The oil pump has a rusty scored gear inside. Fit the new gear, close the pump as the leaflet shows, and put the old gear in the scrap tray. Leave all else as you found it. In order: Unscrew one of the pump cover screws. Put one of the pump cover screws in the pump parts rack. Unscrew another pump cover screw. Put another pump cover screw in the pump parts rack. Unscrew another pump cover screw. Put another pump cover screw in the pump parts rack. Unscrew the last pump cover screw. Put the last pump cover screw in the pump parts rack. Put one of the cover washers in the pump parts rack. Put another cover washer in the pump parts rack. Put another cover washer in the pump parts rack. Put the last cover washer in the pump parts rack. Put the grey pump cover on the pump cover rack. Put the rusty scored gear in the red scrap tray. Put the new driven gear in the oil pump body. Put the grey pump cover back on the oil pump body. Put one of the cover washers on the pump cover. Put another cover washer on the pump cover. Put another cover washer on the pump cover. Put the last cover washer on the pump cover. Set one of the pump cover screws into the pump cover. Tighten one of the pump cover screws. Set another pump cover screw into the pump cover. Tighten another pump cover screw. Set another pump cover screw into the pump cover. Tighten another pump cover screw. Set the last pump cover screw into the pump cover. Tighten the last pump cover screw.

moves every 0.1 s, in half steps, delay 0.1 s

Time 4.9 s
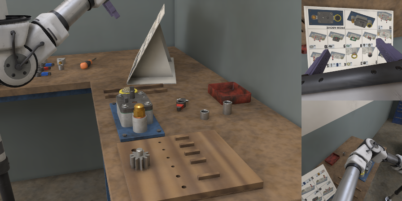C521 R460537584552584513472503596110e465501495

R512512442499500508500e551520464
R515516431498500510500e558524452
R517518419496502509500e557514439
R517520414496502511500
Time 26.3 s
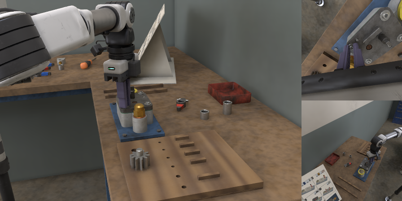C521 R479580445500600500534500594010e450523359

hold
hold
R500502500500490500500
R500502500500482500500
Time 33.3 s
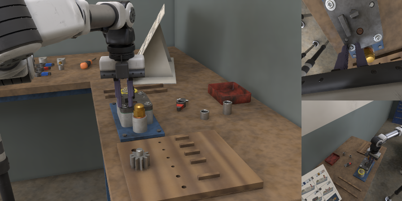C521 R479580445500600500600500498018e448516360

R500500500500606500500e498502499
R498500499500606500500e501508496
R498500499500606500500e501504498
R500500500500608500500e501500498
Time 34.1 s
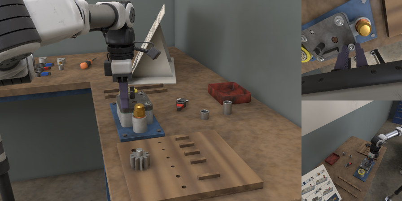C521 R479580445500600500488500401018e447516360

R500500500500608500500e499496502
R500500500500606500500e504510499
R500500500500596500500e500502500
R500502500500582500500e493482504
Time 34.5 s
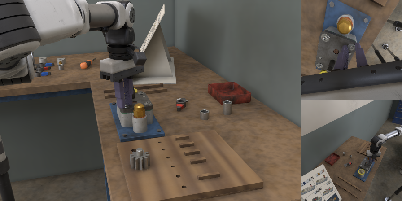C521 R480580445500600500422500437018e447517360

R500500500500562500500e490474506
R500500500500540500500
R500500500500520500500
hold
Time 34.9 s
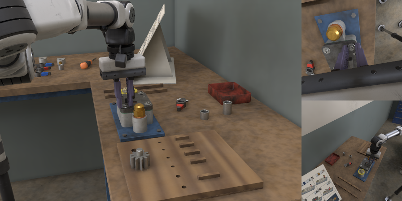C521 R480580445500600500404500471018e446513361

hold
hold
R500500500500500500482
hold
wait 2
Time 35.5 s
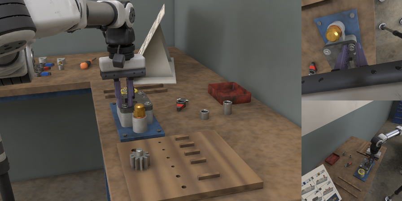C521 R480580445500600500403500474018e446512361

hold
hold
hold
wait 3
R500500500500488500500
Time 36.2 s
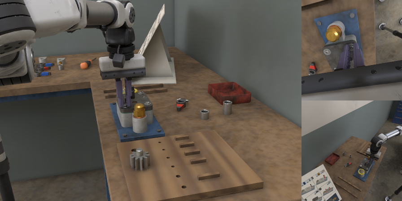C521 R480580445500600500403500474009e446512361

R500502500500474500500
R500500500500454500500
R500500500500434500500
R500500500500414500500
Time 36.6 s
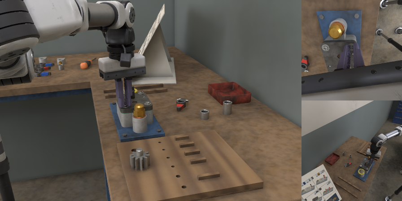C521 R480580445500600500413500451009e447515361

R500500500500402500500
R500500500500396500500e521556493
R500500500500394500500e522558494
R500500500500392500500
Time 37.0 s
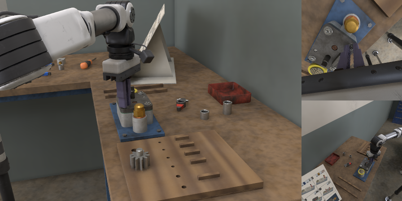C521 R479580445500600500467500406009e450524359

R500500500500392500500
R500502500500392500500
R500502500500394500500e504516499
R500502500500394500500e502508501
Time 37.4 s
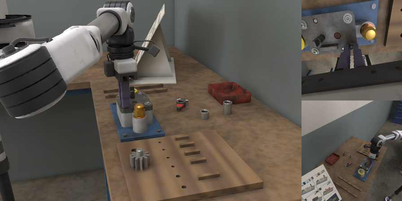C521 R479580445500600500552500415009e455535359

R500502500500394500500e498502499
R500502500500392500500e500502500
R500502500500392500500e502506501
R500502500500392500500e498498499
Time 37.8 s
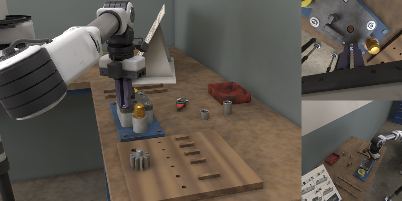C521 R479580445500600500597500476009e455535359

R500502500500394500500e498498499
R500502500500394500500e496492499
R500502500500392500500e502506501
R500502500500392500500e498496499
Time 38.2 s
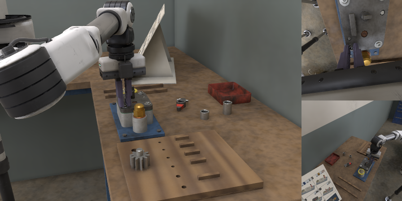C521 R479580445500600500586500552009e454535359

R500502500500394500500e502504501
R500502500500394500500e500500500
R500502500500394500500e498500499
R500502500500404500500e503508503
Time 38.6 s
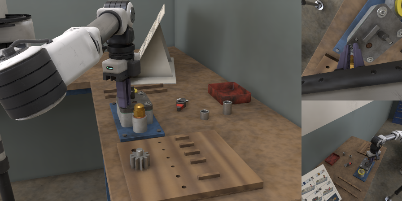C521 R479580445500600500534500594009e454535359

R500502500498418499500e498492499
R500502500500438500500e496484501
R500504500500458500500
R500504500500480500500
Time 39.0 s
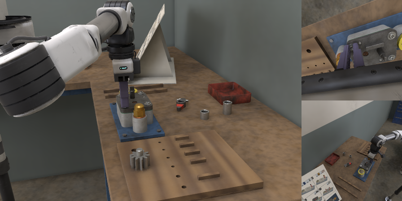C521 R480580445500600500478500597009e454534359

R500504500500494500500
hold
hold
R500502500
R500500500
R500498500
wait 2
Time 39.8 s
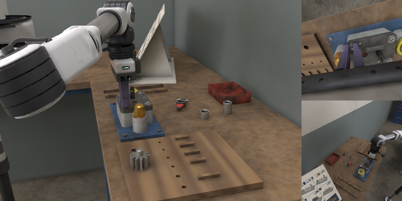C521 R480580445500600500475500597009e454534359

R500498500500490500500
R500500500500474500500
R500500500500452500500e506512502
R500502500500434500500e496492499
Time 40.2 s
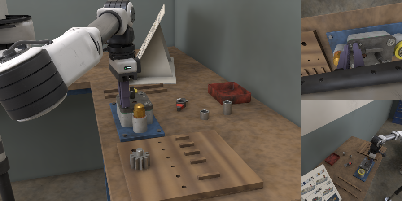C521 R480580445500600500462500593009e455536359

R500502500500424500500e498494499
R500502500500424500500
R500502500500438500500
R500500500500458500500
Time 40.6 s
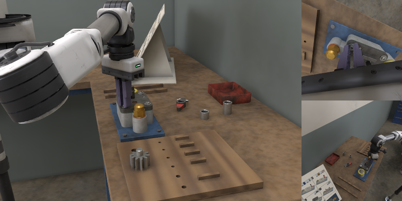C521 R480580445500600500421500561009e455536359

R500500500500480500500
hold
hold
R500502500500500500515
R500502500500500500509
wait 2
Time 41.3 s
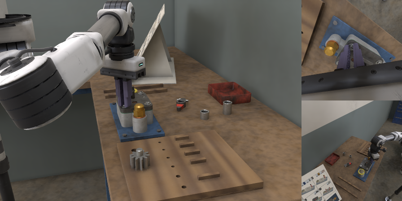C521 R480580445500600500413500549009e456539359

hold
hold
R500500500500502500500
R500500500500510500500
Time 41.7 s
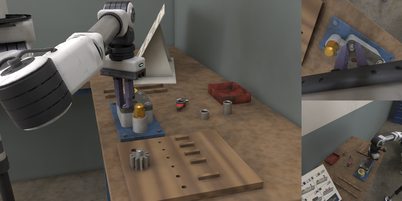C521 R480580445500600500413500549018e456539359

R502502499500524500500
R502502499500546500500
R500500500500566500500
R499500502500586500500
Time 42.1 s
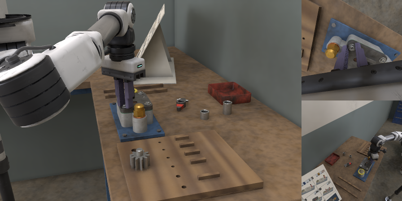C521 R480580445500600500428500569018e455536359

R500500500500600500500e483450501
R501500498500606500500e479446500
R501498498500608500500e477448502
R500500500500608500500e478450504
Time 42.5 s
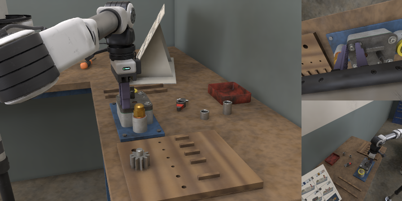C521 R480580444500600500482500598018e452528359

R500500500500606500500e480450505
R500500500500606500500
R498500499500608500500e489482501
R498500499500608500500e492492500
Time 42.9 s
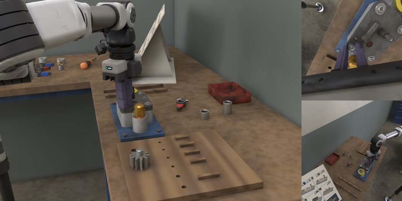C521 R480580444500600499557501582018e448517360

R500500500502606499500e499504498
R502500501501606498500e498492499
R499502502500608500500e502504501
R500500500500608500500e497494503
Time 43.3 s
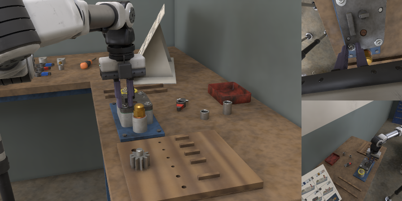C521 R479580444500600500598500518018e447516360

R500500500500608500500e501504498
R500500500500608500500e502502499
R500500500500606500500e502508499
R500498500500606500500e498496499
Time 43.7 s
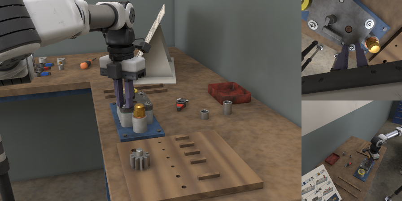C521 R479580445500600500582500443018e447516360

R500500500500608500500e500500500
R500500500500608500500e498494501
R500500500500608500500e500502500
R500500500500608500500e503508497
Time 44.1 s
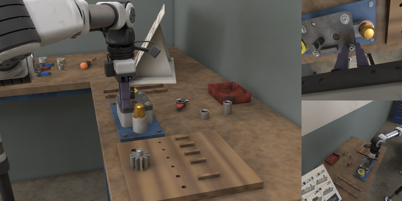C521 R479580445500600500518500402018e447516360

R500500500500606500500e502502499
R500500500500606500500e502500501
R500500500500606500500e500496500
R502502501500596500500e495486503
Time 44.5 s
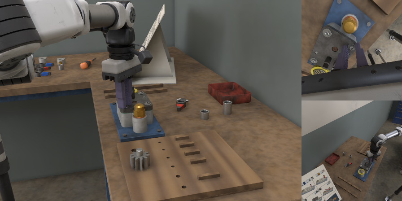C521 R480580445500600500443500418018e447516360

R502500501500584500500e500500500
R500500500500562500500e502510499
R500500500500540500500e501502498
R500500500500520500500
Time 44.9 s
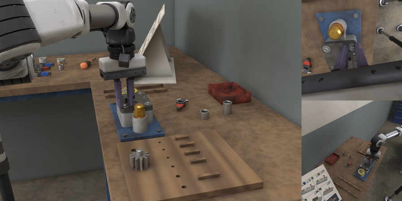C521 R480580445500600500406500465018e447516360

hold
hold
R500500500500500500482
hold
hold
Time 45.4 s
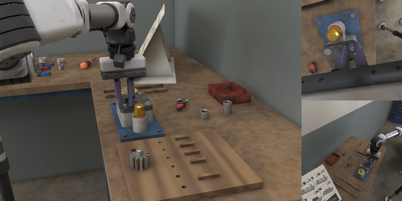C521 R480580445500600500404500474018e447516360

hold
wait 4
R502500501500498500500
R502500501500490500500
R502500501500476500500
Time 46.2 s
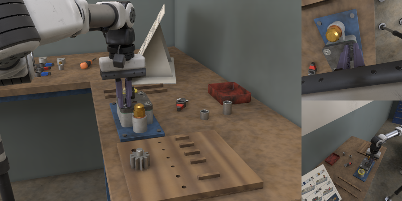C521 R480580445500600500404500473010e447516361

R502498501500454500500
R502498501500432500500
R502498501501414498500
R502498501501400498500e519552493
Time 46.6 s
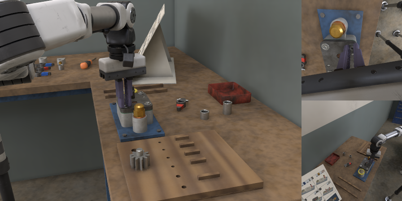C521 R480580445500600500417500445010e449520360

R502500501500394500500e521556493
R500500500500392500500e519552497
R500500500500392500500e517550499
R500500500500392500500e513538499
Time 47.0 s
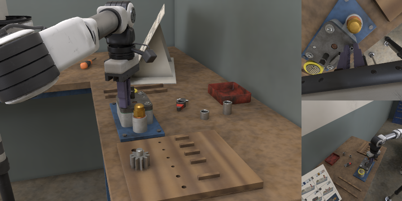C521 R479580445500600500487500401010e454533359

R500500500500394500500e502510499
R500500500500394500500e502508499
R500500500500392500500e497496497
R501500498500392500500e500502500
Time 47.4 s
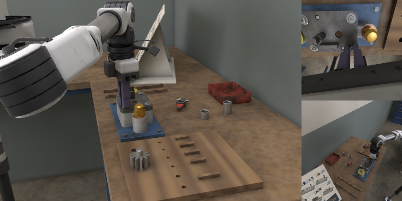C521 R479580445500600500552500415010e455535359

R501500498500394500500e498500499
R501500498500392500500e498500499
R501500498500392500500e502506501
R501500498500392500500e500498500
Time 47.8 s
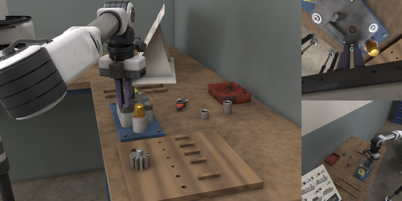C521 R479580445500600500597500477010e454535359

R502500499500394500500e498496499
R502500499498394499500e496490499
R502500499498392499500e502506499
R502500499500392500500e498496499
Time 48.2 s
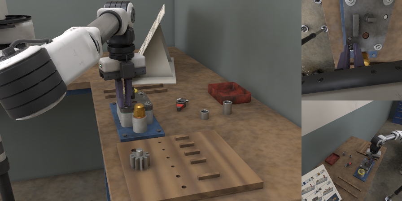C521 R479580445500600500585500552010e454535359

R502500499500394500500e501502498
R502502499501394498500e499498502
R502502499501392498500e500500500
R502502499501392498500e501506502
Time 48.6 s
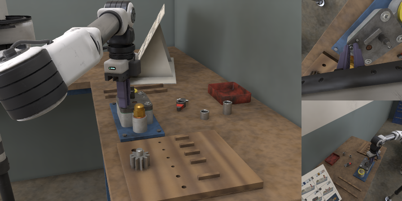C521 R479580445499600500523500597010e455535359

R502502499500392500500e498498499
R502502499500394500500e502508501
R502502499499404498500
R502502499501418498500
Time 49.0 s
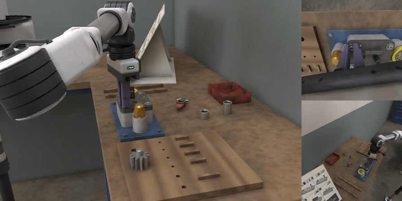C521 R480580445499600500447499585010e455536359

R502502501500438500500
R502500499500460500500
R502500499501480498500
R502498499
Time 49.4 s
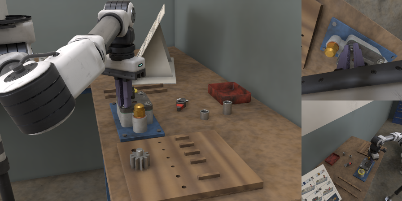C521 R480580445500600500414500552010e457542359

R502496499
hold
hold
R500496500498502499515
R500496500498502499508
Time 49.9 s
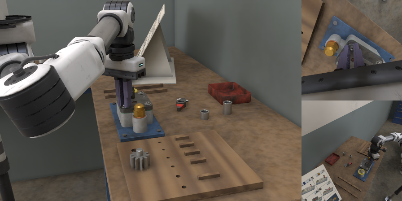C521 R480580445500600500413500549010e457542360

hold
hold
R500498500500500500500
hold
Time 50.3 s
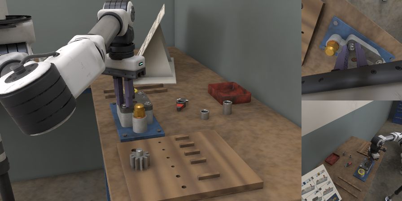C521 R480579445500600500413500550018e457541360

R500502500500506500500
R500504500500516500500
R500506500500534500500
R500504500500556500500
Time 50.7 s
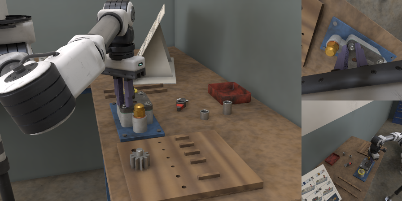C521 R480580445500600500416500554018e457541360

R500500500500578500500
R500500500500594500500
R500500500500604500500e480450497
R500500500500606500500e480448498
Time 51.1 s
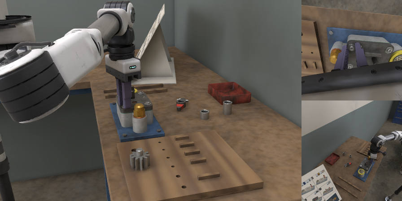C521 R480580445500600500455500589018e455535359

R500500500500606500500e479450500
R500500500502608501500e481452503
R500500500502608501500
R500500500500608500500
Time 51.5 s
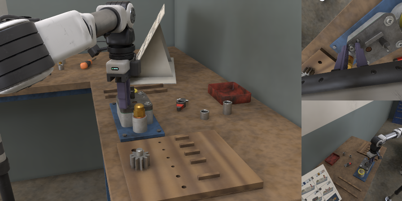C521 R480580444500600500531500595018e451524359

R502500501500606500500
R502500501500606500500e491482504
R500500500500608500500e494492500
R500500500500608500500e501504498
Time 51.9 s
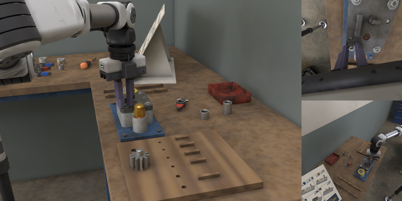C521 R479580445499600500593500537018e447516361

R500500500500608500500e501506498
R500500500500606500500e501508498
R500500500500606500500e500500500
R500500500500608500500e500498500
